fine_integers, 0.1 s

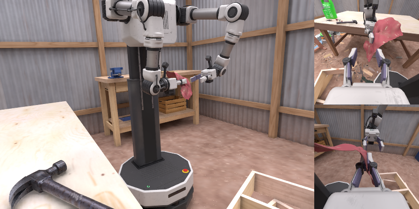R 363 4 931, -18 98 1, 98 18 9, 2. L 374 90 932, 17 -97 -19, -98 -18 0, 52. Camera 1146 -615 1035, -84 49 -22, 51 86 -6
36300,450,93106,-10241,-13430,-11470,163,37386,9032,93232,14886,-12434,12330,5168

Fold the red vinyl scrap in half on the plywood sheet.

36311,452,93098,-10248,-13428,-11465,181,39606,7578,95566,14823,-12422,12384,5169
